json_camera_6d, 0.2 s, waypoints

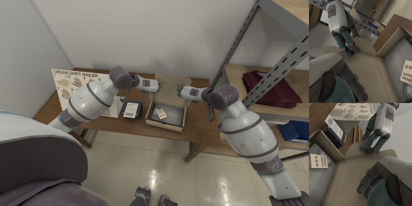R 194 -32 719, 16 9 98, -88 -43 18, 46, tips 21 24 153, 29 90 154, 6 90 154. L -11 -76 751, 11 9 99, -99 4 11, 14, tips 21 -31 153, 30 -63 155, 5 -68 155. Base. Camera 755, 0 -59 -80
{"right": {"position": [0.194, -0.032, 0.719], "rotation": [-0.441, 0.897, -0.015, -0.883, -0.431, 0.183], "gripper": 0.046, "thumb": [0.021, 0.024, 0.153], "index": [0.029, 0.090, 0.154], "middle": [0.006, 0.090, 0.154]}, "left": {"position": [-0.011, -0.076, 0.751], "rotation": [0.026, 0.995, -0.093, -0.993, 0.036, 0.109], "gripper": 0.014, "thumb": [0.021, -0.031, 0.153], "index": [0.030, -0.063, 0.155], "middle": [0.005, -0.068, 0.155]}, "base": [0.000, 0.000, 0.000]}

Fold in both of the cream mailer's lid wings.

{"right": {"position": [0.199, -0.034, 0.722], "rotation": [-0.400, 0.916, -0.018, -0.906, -0.392, 0.159], "gripper": 0.063, "thumb": [0.021, 0.015, 0.153], "index": [0.030, 0.100, 0.154], "middle": [0.006, 0.100, 0.154]}, "left": {"position": [-0.014, -0.080, 0.754], "rotation": [-0.026, 0.997, -0.075, -0.989, -0.015, 0.145], "gripper": 0.038, "thumb": [0.021, -0.023, 0.153], "index": [0.030, -0.084, 0.155], "middle": [0.006, -0.083, 0.154]}, "base": [0.000, 0.000, 0.000]}
